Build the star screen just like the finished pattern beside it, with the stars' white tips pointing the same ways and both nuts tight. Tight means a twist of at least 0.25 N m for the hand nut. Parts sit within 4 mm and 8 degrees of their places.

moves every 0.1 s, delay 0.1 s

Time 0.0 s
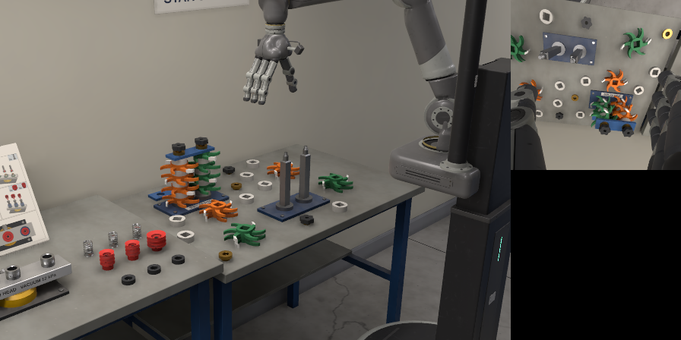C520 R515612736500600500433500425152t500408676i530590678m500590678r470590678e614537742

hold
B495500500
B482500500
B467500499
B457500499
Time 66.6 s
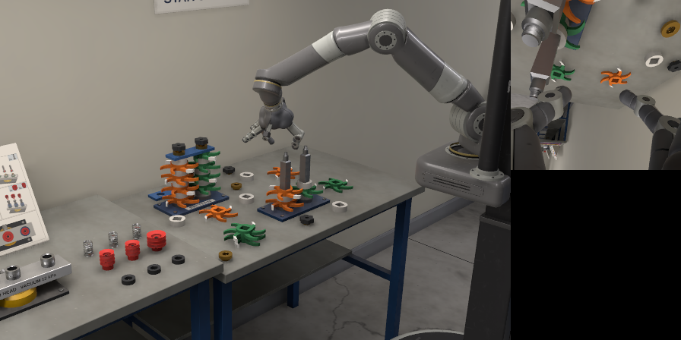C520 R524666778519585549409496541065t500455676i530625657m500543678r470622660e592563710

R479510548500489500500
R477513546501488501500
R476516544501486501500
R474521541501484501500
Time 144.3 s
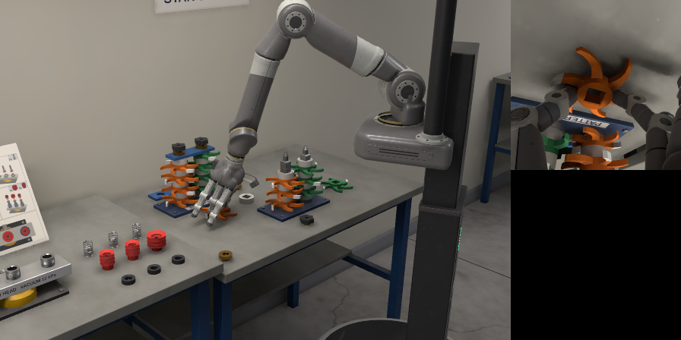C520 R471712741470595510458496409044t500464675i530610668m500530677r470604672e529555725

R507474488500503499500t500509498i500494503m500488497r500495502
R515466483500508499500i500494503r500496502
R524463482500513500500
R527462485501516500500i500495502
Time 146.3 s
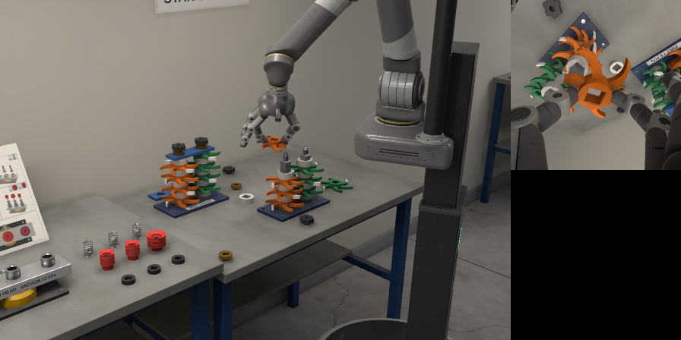C520 R517650740498595531400496504041t500465675i530595676m500529677r470595676e588517702

R515494512500518499500e501500498
R513501513500518499500
R510507513501517499500
R507514512501515499500
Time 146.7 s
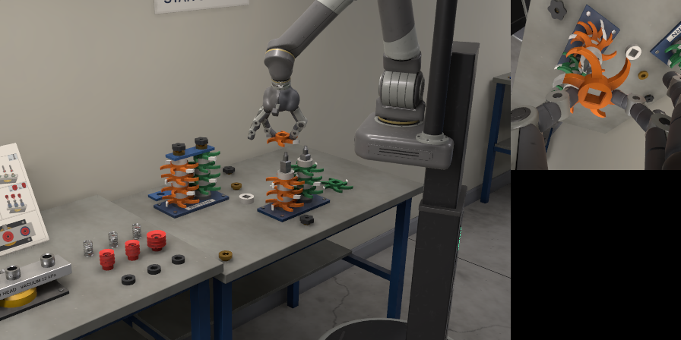C520 R523648745505595530404496528041t500465675i530595676m500529677r470595676e589517702

R505518511500513500500
R502517508500510500500
R500514506500506500500
R500507503
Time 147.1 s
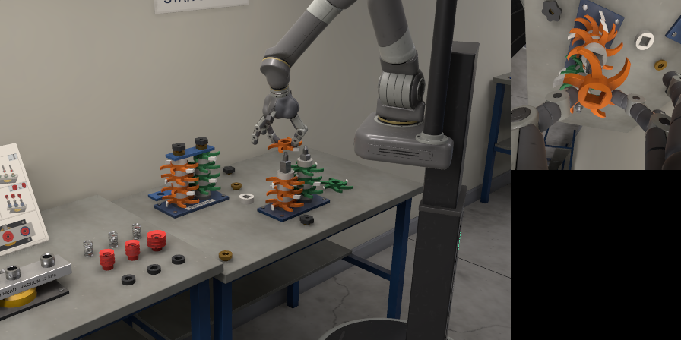C520 R525656750512595529412497548041t500465675i530595676m500529677r470595676e580521697

hold
hold
R500500500
R500501500
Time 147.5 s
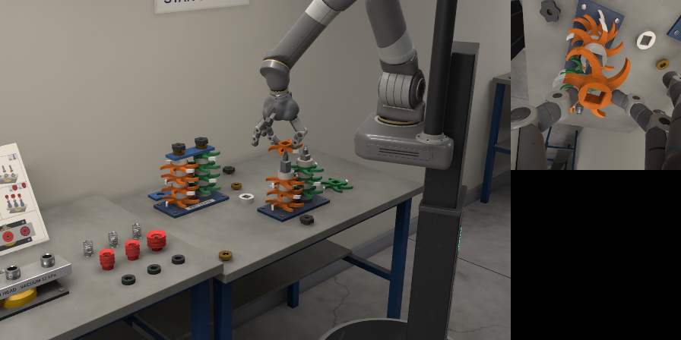C520 R525657750512595529413497548041t500465675i530595676m500529677r470595676e578522696

R501506500499500501500
R502512501497500502500
R502516501497500502500
R501516501498500502500
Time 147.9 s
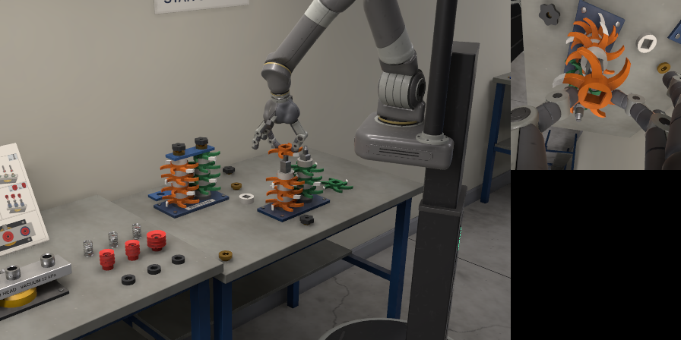C520 R526660750511596527412496548041t500465675i530595676m500529677r470595676e576523697

R500515500
R501514500
R501516500
R500518500
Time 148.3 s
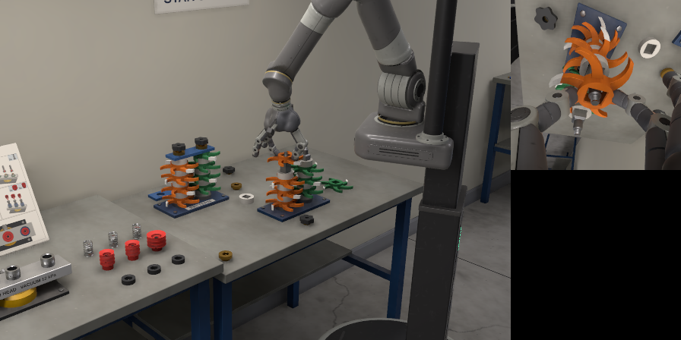C520 R526667751510596526412496548042t500465675i530595676m500530678r470595676e571525697

R500519500
R499517500
R499511500
R500506500
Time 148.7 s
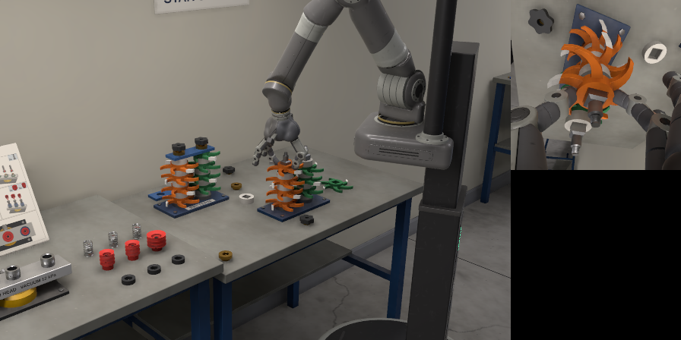C520 R526676751510596526413496548045t500463676i530595676m500532678r470595676e565529696

R500503500
hold
hold
Rt500508499m500488498
R499501499t500503499m500496499
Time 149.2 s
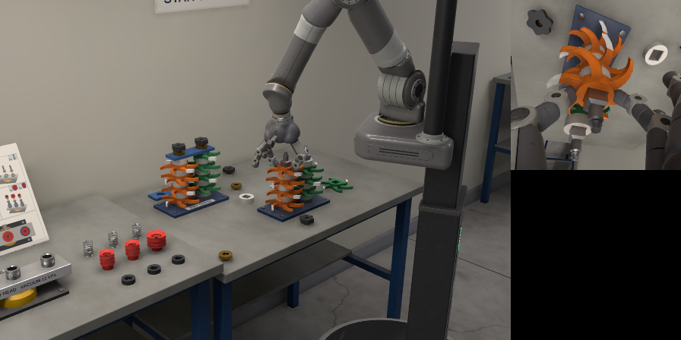C520 R526677751509596525413496548046t500463676i530595676m500532678r470595676e563530697

R499500499t500499500m500501500
R500498500t500498500m500502500
R500494500t500497500m500503500
R500488500t500496500m500504500
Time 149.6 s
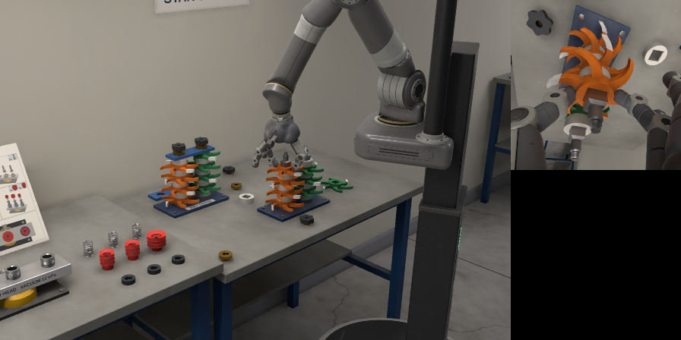C520 R526677751509596525413496548050t500461676i530595676m500534678r470595676e563529697

R500476501t500495500i500514493m500506500r500515492
R498466501499501500500t500498500i500520489r500517491
R490462506498504500500t500499500i500522486m500503500r500521487e522486508
R480465513498507501500t500497500i500515489m500504500r500516489e508494506
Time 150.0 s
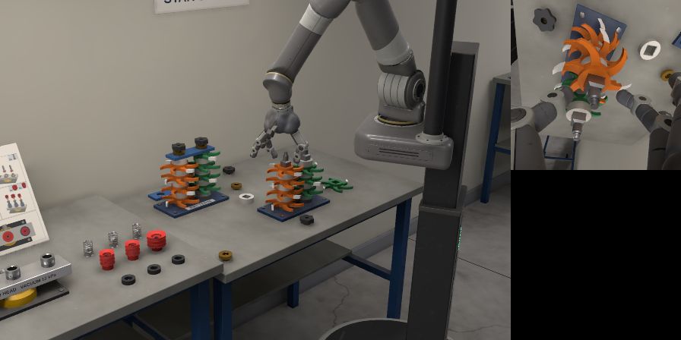C520 R525667751509597525413496549059t500457676i530606671m500540678r470605671e572524699

R469483519497511501500i500511491r500513490e482507503
R462505524496515502500i500507494r500508493e458520504
R460521525496516503500i500505496
R464528523496516504500r500503497
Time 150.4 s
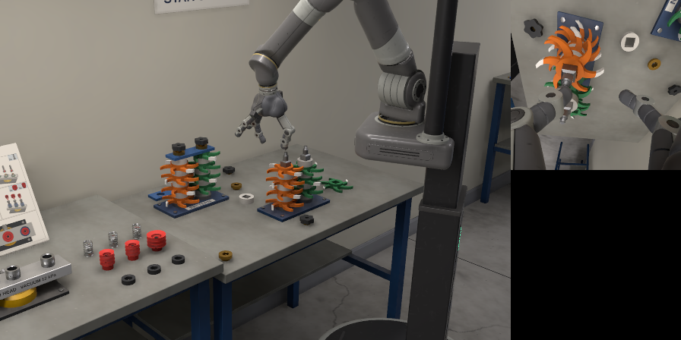C520 R513659758510598518422496562064t500455676i530622659m500543678r470622659e566526701

R470534520496515505500r500503497
R474538517497513505500r500503497
R479540514498511504500r500503497
R484541510498509504500r500503497
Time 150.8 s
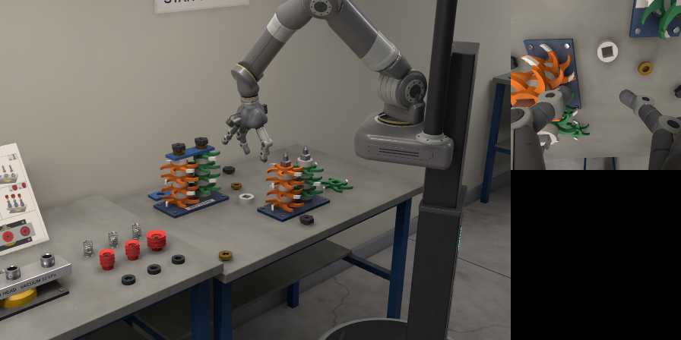C520 R499674767509599511438497578065t500455676i530625657m500543678r470620661e545540707

R489541507498508504500r500503497
R492539506499507504500
R495535504500505504500r500503497e483521508
R498529501500503503500r500504497
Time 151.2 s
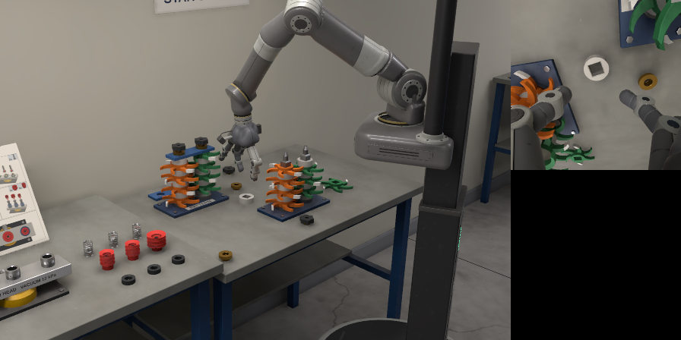C520 R494692770507600507448497586065t500455676i530625657m500543678r470617663e534551713

R499521500500502502500
R500513501
R500506500r500505496
Rr500505496
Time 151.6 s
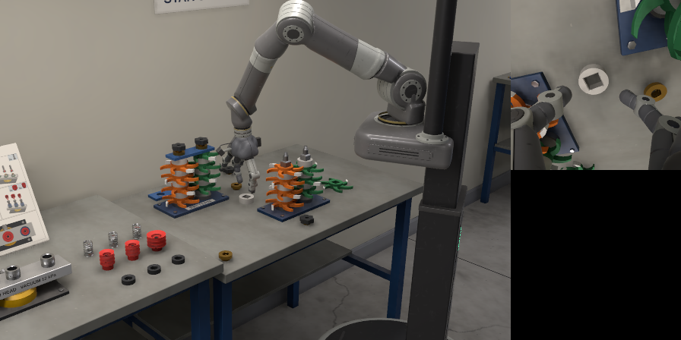C520 R493702771505600507452496587065t500455676i530625657m500543678r470620662e529557715

Rr500504496
hold
R500501500r500503497
R500509500r500503497
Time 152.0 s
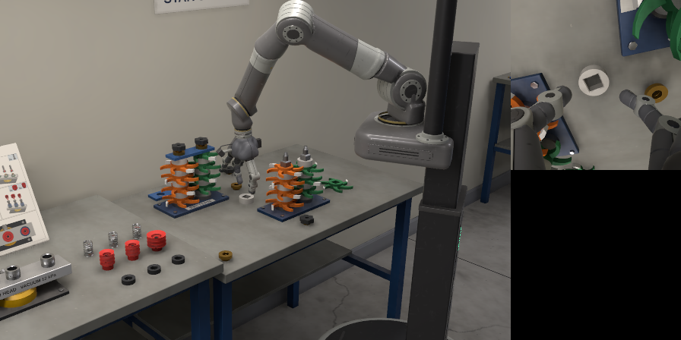C520 R493702771504600507451496587065t500455676i530625657m500543678r470621660e529557715

R500517500
R500521500
R501520500t500504500m500496500
R501515500t500505500m500495500
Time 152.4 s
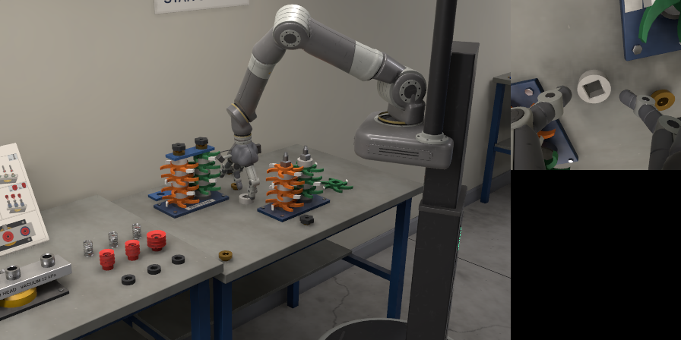C520 R493708770505600507451496587065t500455676i530625657m500543678r470621661e527562717

R500510500m500495500
Rt500505500m500495500
R500502500t500505500m500495500
Rt500505500m500494500
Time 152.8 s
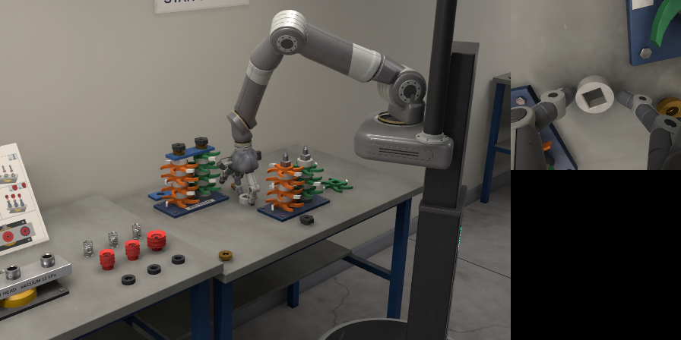C520 R493713770505600507451496587056t500459676i530625657m500538678r470620661e525565718

R500500500t500505500m500494500
Rt500501500m500499500
Rt500504499i500498502m500493498r500503497
Rt500508498i500493506m500486496r500499500
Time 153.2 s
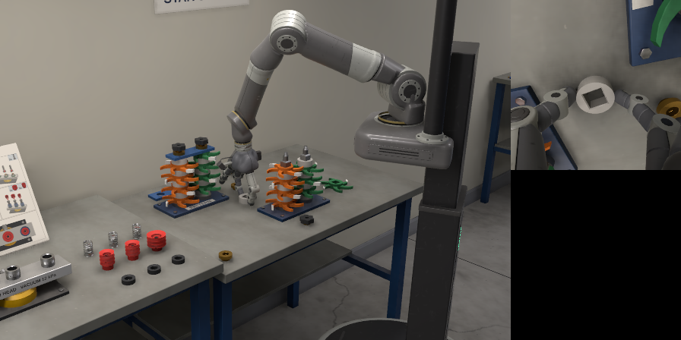C520 R493713770504600507451496587049t500462676i530625657m500535679r470620661e525565718

Rt500512497m500481494r500496504
Ri500493506m500482495r500494505
Rt500513497i500492506r500494504
R500499500i500492506r500494504
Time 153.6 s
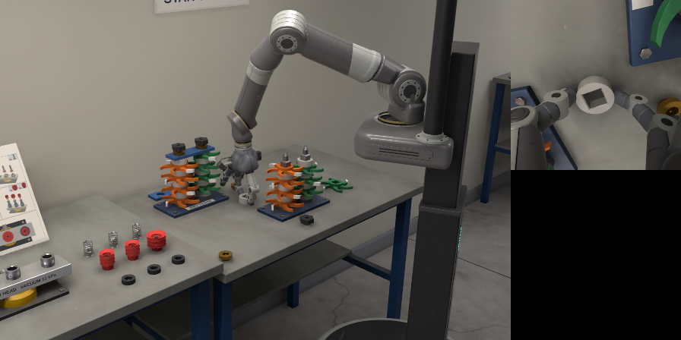C520 R493713770504600507451496587046t500463676i530618662m500533678r470615665e525565718

R500494500i500492506r500495504
R500486500t500512497i500492505r500493504
R500475500
R501465500i500497502
